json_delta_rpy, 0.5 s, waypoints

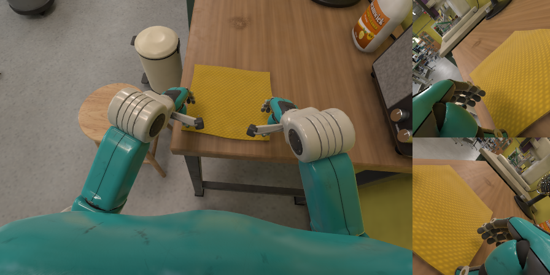R 321 -99 48, 9 17 -98, 100 -5 9, 44, tips 10 4 82, 14 58 83, 3 58 83, -8 59 80, -19 60 72. L 330 60 47, 7 -24 -97, -99 5 -9, 45, tips 10 -3 82, 14 -58 83, 3 -59 83, -8 -59 80, -19 -60 72. Camera 106 5 415, 41 4 -91, 8 -100 0

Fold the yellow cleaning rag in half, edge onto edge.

{"right": {"position": {"x": -6.0, "y": -3.9, "z": -41.3}, "rotation": {"roll": 0.0, "pitch": -0.3, "yaw": -0.4}, "thumb": {"thumb_x": 0.0, "thumb_y": -0.1, "thumb_z": 0.0}, "middle": {"middle_x": 0.0, "middle_y": 0.1, "middle_z": 0.0}, "ring": {"ring_x": 0.0, "ring_y": -0.5, "ring_z": 0.0}}, "left": {"position": {"x": -5.0, "y": -3.6, "z": -41.1}, "rotation": {"roll": -0.4, "pitch": 0.1, "yaw": -0.4}, "thumb": {"thumb_x": 0.0, "thumb_y": 0.4, "thumb_z": -0.2}, "index": {"index_x": 0.0, "index_y": -0.2, "index_z": 0.0}, "middle": {"middle_x": 0.0, "middle_y": -0.5, "middle_z": 0.3}, "ring": {"ring_x": 0.0, "ring_y": 0.2, "ring_z": 0.0}, "little": {"little_x": 0.2, "little_y": -0.4, "little_z": 0.0}}}
